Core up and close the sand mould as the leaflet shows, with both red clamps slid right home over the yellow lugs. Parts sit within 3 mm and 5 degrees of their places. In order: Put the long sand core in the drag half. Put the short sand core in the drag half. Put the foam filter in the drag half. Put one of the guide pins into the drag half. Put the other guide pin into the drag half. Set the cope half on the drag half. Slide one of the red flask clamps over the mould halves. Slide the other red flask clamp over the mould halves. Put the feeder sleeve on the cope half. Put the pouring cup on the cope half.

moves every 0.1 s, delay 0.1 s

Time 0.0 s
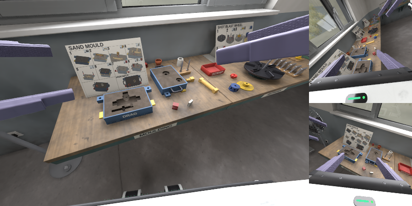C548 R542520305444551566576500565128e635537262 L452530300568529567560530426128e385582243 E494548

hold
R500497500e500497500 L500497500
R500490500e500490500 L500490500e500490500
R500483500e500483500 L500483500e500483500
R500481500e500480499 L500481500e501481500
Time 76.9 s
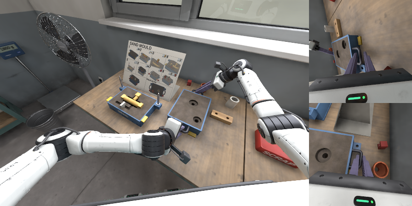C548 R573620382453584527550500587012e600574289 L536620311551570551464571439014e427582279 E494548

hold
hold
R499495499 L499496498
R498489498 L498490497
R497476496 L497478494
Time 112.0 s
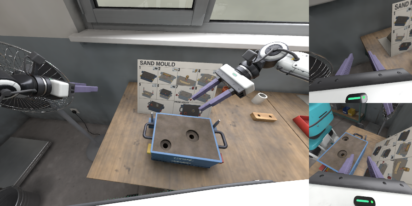C548 R546583322429568483478500597053e632537268 L424583349525564572594500467060e370556236 E494548

hold
hold
hold
hold
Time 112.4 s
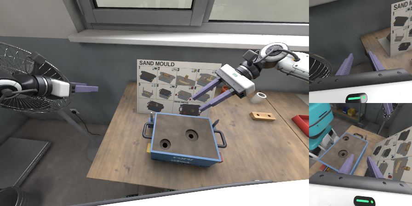C548 R546583322429568484478500597053e632537268 L424582349525564572595500467060e370556237 E494548

R505500501500504500500
R510500503499509500500
R516500504499514499500
R520501505499518499500
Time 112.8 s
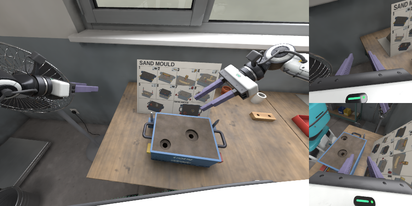C548 R549583323428568490487501599053e633537265 L424582349525564572595500467060e370556237 E494548

R521501506499519499500
R521501506499519499500
R521501506498519499500
R521501505498519500500
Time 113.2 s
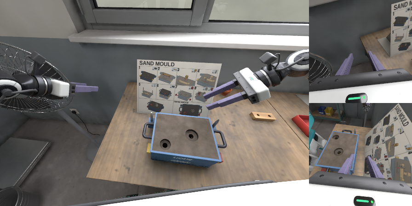C548 R560583326429570512520503598053e639536249 L424582349525564572595500467060e370556237 E494548

R521500505499519500500
R521500505499519499500
R521501506499519499500
R521501506499519499500
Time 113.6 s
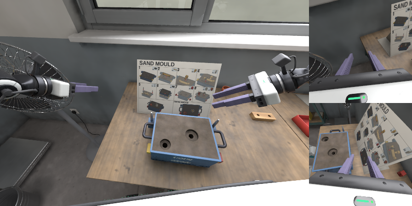C548 R568583328435571528544504590053e640535240 L424582349525564572595500467060e370556237 E494548

R522501505498519499500
R522501504498519499500
R522500505499519499500
R522500505499519499500e500501484
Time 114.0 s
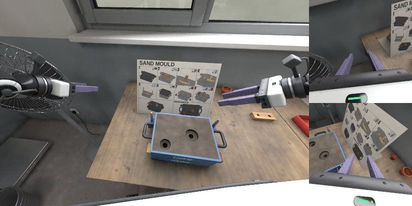C548 R577584330447572544568506573053e640534231 L424582349525564572595500467060e370556237 E494548

R523501504499519499500e499500484
R523501504499519499500
R523501505498519499500
R523501506498519499500
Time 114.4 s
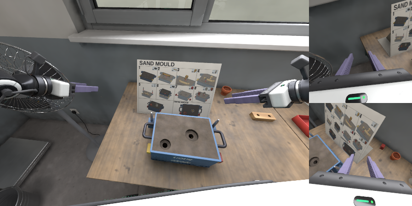C548 R587584332463574556586506550053e640533225 L424582349525564572595500467060e370556237 E494548

R523501509499519499500
R522501512499519499500
R520500516498519499500
R519501519498520499500
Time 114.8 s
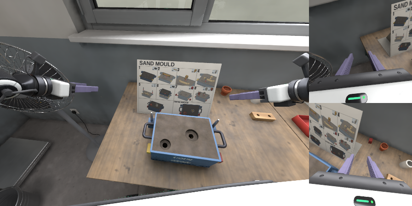C548 R597584337481575563597505524053e640532224 L424582349525564572595500467060e370556237 E494548

R519501522499520499500
R517500526499519499500
R515500529499519499500
R514500531499520499500
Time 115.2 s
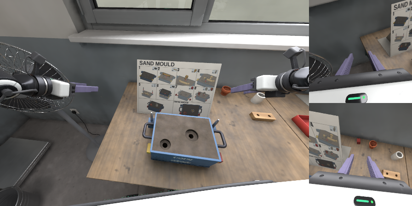C548 R605585348500577564600504494053e640533236 L424582349525564572595500467060e370556237 E494548

R513500531499520499500
R513501532499519499500
R513503535499519498500
R511508538499517498500e481506549
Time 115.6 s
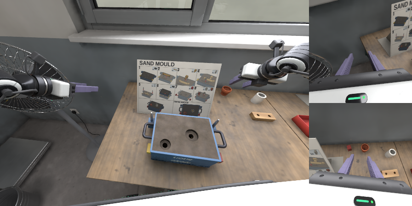C548 R611585362520578559594503465053e637537255 L424582349525564572595500467060e370556237 E494548

R503520538499508499500
R496530533499497499500
R490534520500488499500
R486532510501482499500
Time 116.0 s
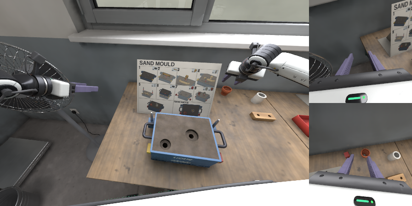C548 R611595377525579556591500459053e630541272 L424582349525564572595500467060e370556237 E494548

R485529504501480500500
R485528502500480500500
R485528502500480500500
R485528503500481500500
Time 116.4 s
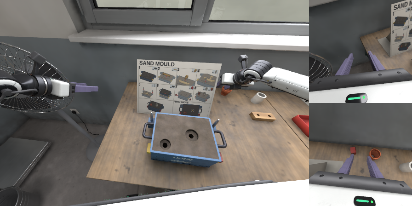C548 R605608379508579561599500487053e630544270 L424582349525564572595500467060e370556237 E494548

R486524508500484501500
R487519514501487501500
R492511514501492500500
R496504511500496500500
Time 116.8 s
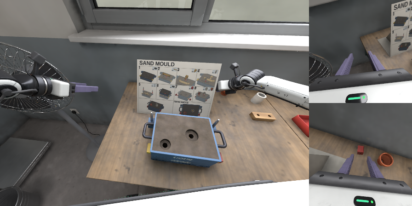C548 R599618383494579561600500509053e629547272 L424582349525564572595500467060e370556237 E494548

hold
R500500502
hold
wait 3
R500500499
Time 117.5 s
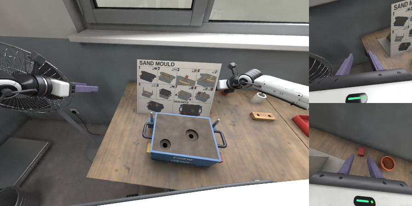C548 R598618385493579561599500511053e627548274 L424582349525564572595500467060e370556237 E494548

hold
hold
hold
R500503504
R500507510500501500500
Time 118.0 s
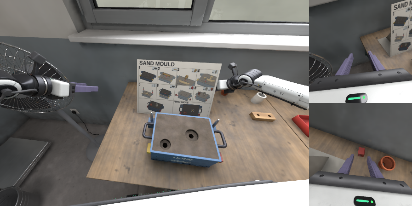C548 R598618385493579561599500511053e627548275 L424582349525564572595500467060e370556237 E494548

R499511516
R498513520e485504519
R498511517e487503515
R499507513
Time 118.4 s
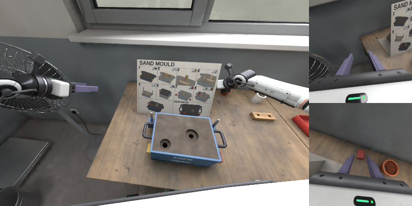C548 R598623391493579561599501511053e622550280 L424582349525564572595500467060e370556237 E494548

R500505507
R500503505
hold
hold
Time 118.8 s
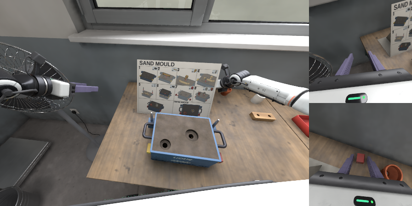C548 R598625395493579561599500511053e619552283 L424582349525564572595500467060e370556237 E494548

R500499500500501500467
hold
R499500500
hold
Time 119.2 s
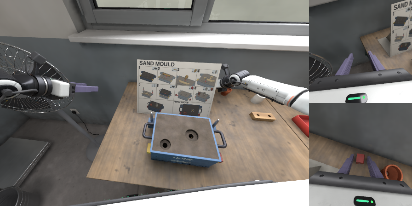C548 R598625396494579561600500510053e619552283 L424582349525564572595500467060e370556237 E494548

hold
hold
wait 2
R500489499500499500500
R499478496500496500500
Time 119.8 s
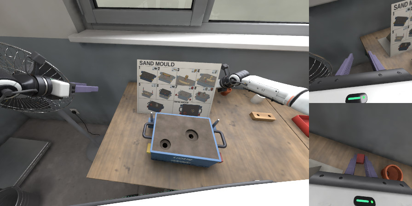C548 R597625396494579561600500510028e619552284 L424582349525564572595500467060e370556237 E494548

R497473490501490500500
R495477481501484500500
R495480477501482500500
R494482477501481500500
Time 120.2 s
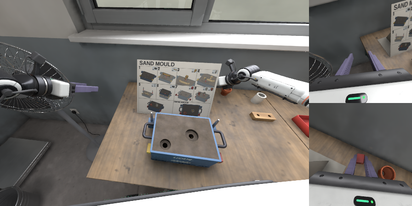C548 R596616391485578560597500524028e624548278 L424582349525564572595500467060e370556237 E494548

R494483476501480501500
R494482476501480501500
R494482474501480500500
R494480472501481500500
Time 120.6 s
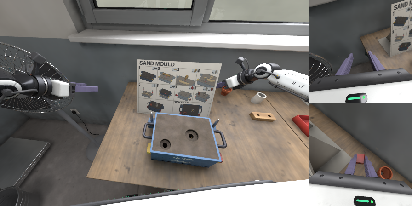C548 R594608380468577555586500551028e630545270 L424582349525564572595500467060e370556237 E494548

R493477469501481501500
R493475466501480501500
R493473462501480500500
R492470459501480500500
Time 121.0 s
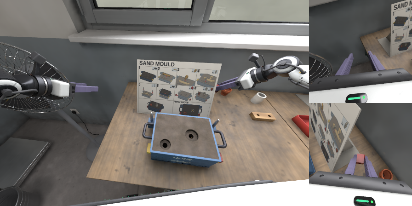C548 R591598367453576545568498573028e634542262 L424582349525564572595500467060e370556237 E494548

R491467456500481500500
R491466454500482500500
R488467454500482501500
R483469454500482501500
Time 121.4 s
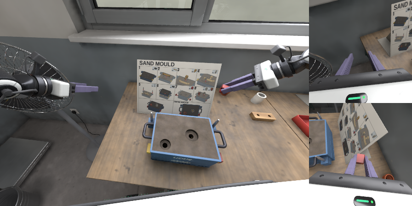C548 R587585348443576531545497589028e638538252 L424582349525564572595500467060e370556237 E494548

R476474457500481500500
R470480460500480500500
R463487465499480500500
R458493470500480500500
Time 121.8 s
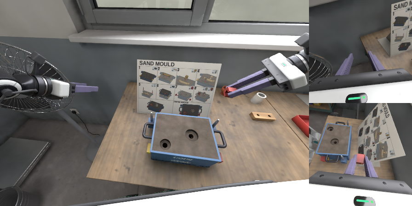C548 R578573329437576515518496598028e639535247 L424582349525564572595500467060e370556237 E494548

R454498474500480500500
R451502477500481500500
R449505480500481500500e490505532
R448507481500481500500e486504537
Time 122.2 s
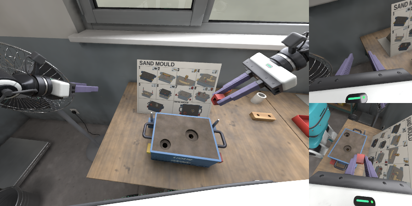C548 R555573316436577493485496599028e635538260 L424582349525564572595500467060e370556237 E494548

R448507482500481500500
R449507482500481500500
R449508482500481501500
R450509483501482501500
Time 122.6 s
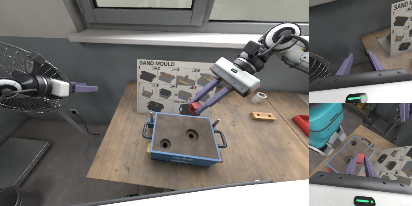C548 R535575309441577477460496591028e628540274 L424582349525564572595500467060e370556237 E494548

R451510484501482500500
R453512484500481500500
R456514485500481500500
R459516486501482500500e455505530
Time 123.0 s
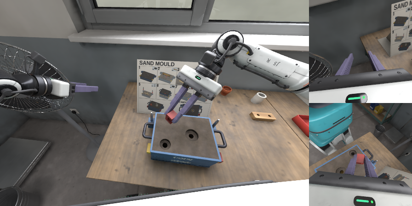C548 R513580301450577461435496576028e612545292 L424582349525564572595500467060e370556237 E494548

R461518486501482499500
R463519487501481499500
R465521488500481500500
R468522489500482500500
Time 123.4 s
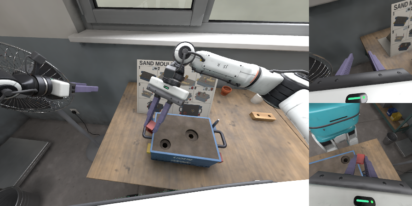C548 R496588295464578449416497554028e590548304 L424582349525564572595500467060e370556237 E494548

R470523489501482499500
R471524490501481499500
R471525491501481499500
R471525491501482499500
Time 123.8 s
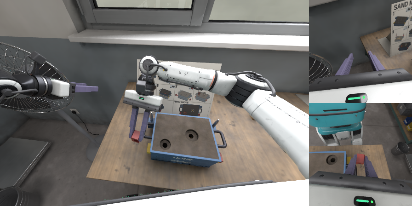C548 R482599290482578441404498527028e566552308 L424582349525564572595500467060e370556237 E494548

R472528491501482499500
R474531492500483499500
R482533495501489500500
R492532498501495500500
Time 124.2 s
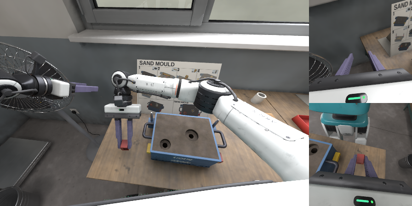C548 R470611286501578438400500499028e541555304 L424582349525564572595500467060e370556237 E494548

R498527500
R499520500
R500513500
R500507501
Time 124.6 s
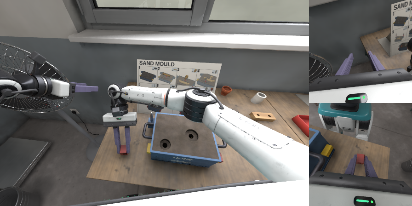C548 R468623285504579438400500495028e535560301 L424582349525564572595500467060e370556237 E494548

R500503501
R500501500
hold
hold
R500500500
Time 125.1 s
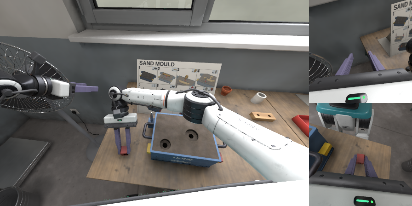C548 R468625285503579438400500495028e535560301 L424582349525564572595500467060e370556237 E494548

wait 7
R500500500500500500517
hold
hold
hold
hold
hold
R500498501 L501501498500501500496
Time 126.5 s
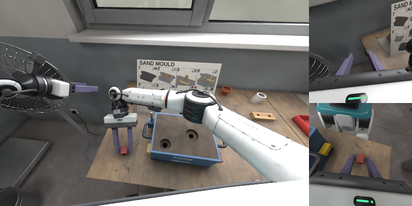C548 R468625286503579438400500495045e535560301 L424582349525564572595500467060e370556237 E494548

R500490504 L506503491500505500500
R500479508 L511505482500510500500
R502468512500501500500 L516508473500515501500
R505461513500503501515 L518509468499518501500
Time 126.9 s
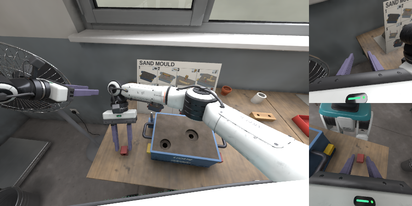C548 R468618288503579438400500495045e535558301 L428584343532564569591500458056e369554234 E494548

R510455510500506501500 L519510466499519500500
R515452507500509501500 L519510466499520500500
R518451506500510501500 L519511466499520501500
R520450506500511502500 L519511466499519501500
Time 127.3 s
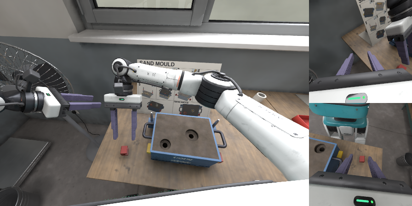C548 R473598292495579439400498506060e545550307 L436588328550565557575501433056e366548225 E494548

R523451506499512502500 L518510466499519500500
R527455507499513502500 L518510466499520500500
R532461510499515502500 L518510466500520501500
R537467511499517502500 L518510465500520501500
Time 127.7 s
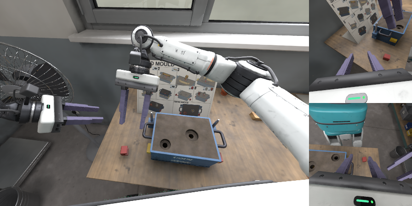C548 R484578295481579442403495525060e563543310 L444593313564566540552501415056e366544221 E494548

R540475512499518502500 L517510465499520501500
R541483512499518502500 L517512464499519501500
R539491513500518503500e556499480 L518514464499519501500
R538496513500519503500 L518518465499519501500
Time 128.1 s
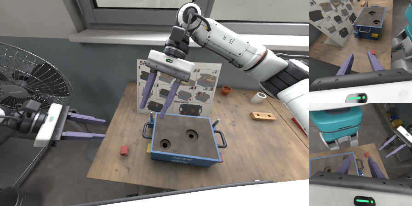C548 R503568302460578452416491554060e594540303 L453599296572567517522501402056e366545220 E494548

R538498512499519502500 L517525472499515501500
R537500512499518502500 L515530481499510501500
R535500512500518502500 L511524490499505500500
R534500512501518502500 L505514497500502500500
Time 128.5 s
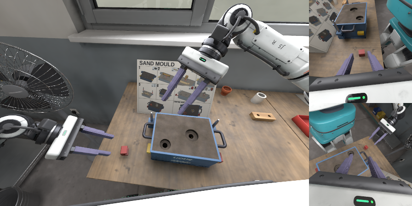C548 R518567307446576464433488574060e610541293 L459609287573568504506500400056e367551223 E494548

R533500512501518503500 L501506500
R532500512500519503500 L500502500
R531499512500519502500
R531499512500519502500
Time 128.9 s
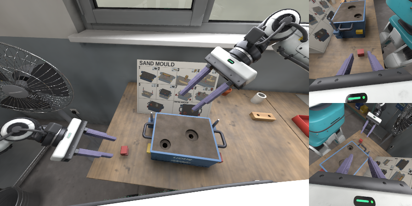C548 R532567312435574482458485589060e626541277 L460611287573568504505500400056e367554223 E494548

R531500512500518503500
R531500511500518503500
R531499511500519502500
R531499511500519502500
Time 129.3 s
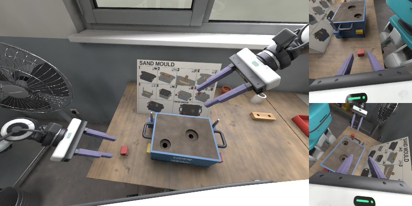C548 R546567317430571501486484598060e635539259 L460611287573568504505500400056e367554223 E494548

R531499512501519503500
R531500512501519503500
R531500512500519502500
R531500511500519502500
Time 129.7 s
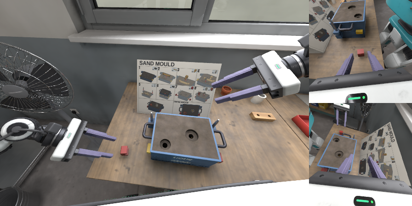C548 R560567323430568523515483597060e640533242 L459611287573568504505500400056e368554223 E494548

R532499511500519503500e501493470
R533499511500519503500
R533499512501519502500
R533501511501519502500
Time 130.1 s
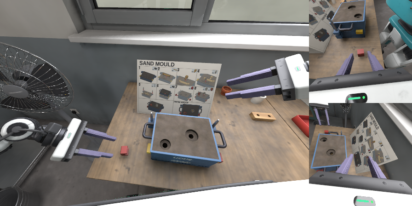C548 R574566328437565542543484589060e640530229 L459611287573568504505500400056e367554223 E494548

R534500511500519503500
R535499511500519503500
R536499512501519502500
R537500511501519502500
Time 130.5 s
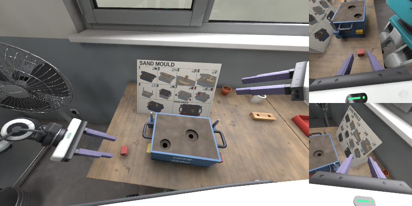C548 R589566333449562559568486572060e639526220 L459611287573568504505500400056e368554223 E494548

R539500511500519502500
R540499511500519502500
R541499511501519503500
R542500511501519503500e497493496
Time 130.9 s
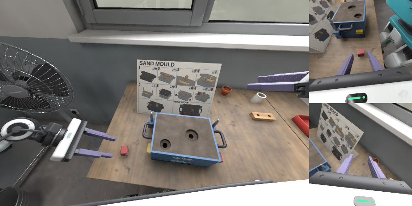C548 R606566338466561572586489550060e637522215 L460611287573568504505500400056e368554223 E494548

R544501511500519502500e498493499
R546502512500519502500e499491502
R546505512501519502500e499489505
R546510511501519502500e499489509 L500501500
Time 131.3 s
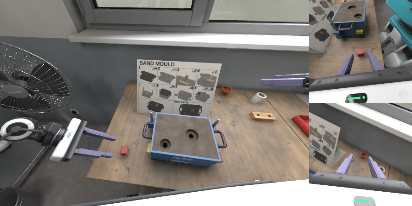C548 R626567343485559579597492523060e636519214 L459611287573568504505500400056e368554223 E494548

R547515511500520502500e500490513
R548519511500520503500e501491517
R547524510501519503500e502495519
R545528509501519502500e505507519
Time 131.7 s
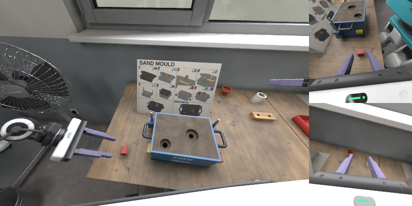C548 R647574348507559581600497494060e637515220 L460611287573568504505500400056e368554223 E494548

R540530507500517502500e506516518
R533528506500515501500
R522521504500511501500
R513511503501506500500
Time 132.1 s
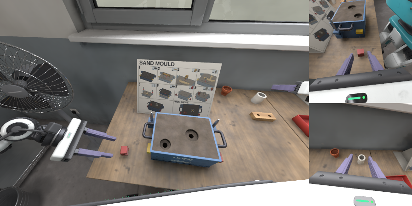C548 R663587351524559577595500470060e639521228 L459611287573568504505500400056e367554223 E494548

R506505501500503500500
hold
hold
hold
R500500500 L503505500
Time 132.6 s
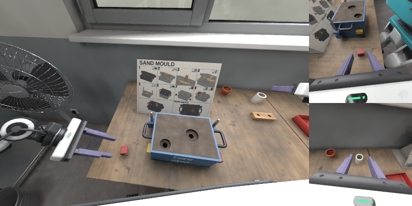C548 R664588352526559576595500468060e639523229 L459611287573568504505500400056e368554223 E494548

L507510500
L511516500
L512520500
L510518500
